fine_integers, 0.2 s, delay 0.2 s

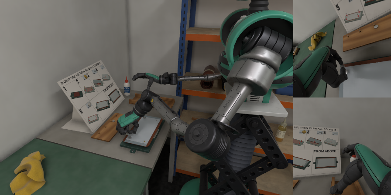R 551 -261 125, 71 40 -58, 71 -41 57, 96, tips 15 -23 117, 21 97 124, 4 111 124, -13 106 120, -28 114 95. L 475 148 45, 1 0 -100, -95 -31 -1, 2, tips 18 -33 107, 19 -57 108, 6 -45 65, -10 -42 58, -22 -41 53. Base. Camera 178 829 579, 26 -87 -43, -96 -28 -1
55137,-26060,12461,21414,16317,13698,9600,1507,-2267,11713,2090,9741,12434,449,11076,12385,-1274,10630,11964,-2821,11395,9521,47464,14850,4527,-25309,18420,-138,243,1761,-3322,10690,1866,-5670,10814,623,-4460,6547,-1034,-4199,5832,-2170,-4111,5276,0,0,0

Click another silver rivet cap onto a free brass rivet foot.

55120,-26067,12439,21422,16310,13692,9600,1493,-2260,11715,2086,9725,12436,450,11012,12378,-1270,10633,11960,-2811,11398,9531,40326,15543,4457,-24988,18904,-148,0,1766,-3729,10463,1949,-5197,10593,622,-4437,6420,-1036,-4283,5682,-2124,-4109,5235,-3,8,1
